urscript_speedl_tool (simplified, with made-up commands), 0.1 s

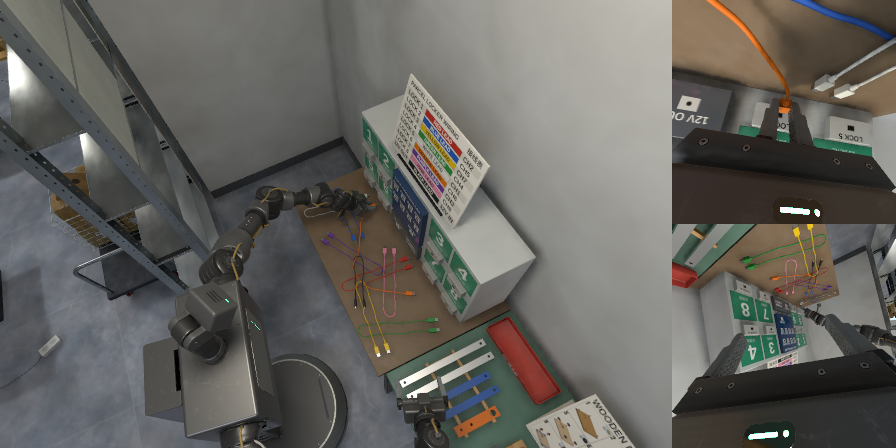R 113 1324 204, -3 57 82, -100 0 -4, 110. L -3 1583 989, 62 73 28, -41 -1 91, 15. Base. Camera 1643, -9 86 49, 100 10 0

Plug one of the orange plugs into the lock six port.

right: speedl(in_tool([0.000, 0.000, 0.000, 0.00, 0.00, 0.00]), a=5)
right: rq_move(0)
left: speedl(in_tool([-0.030, -0.001, 0.015, 0.00, 0.00, 0.00]), a=5)
left: rq_move(255)
set_base([0.000, 0.000, 0.00])
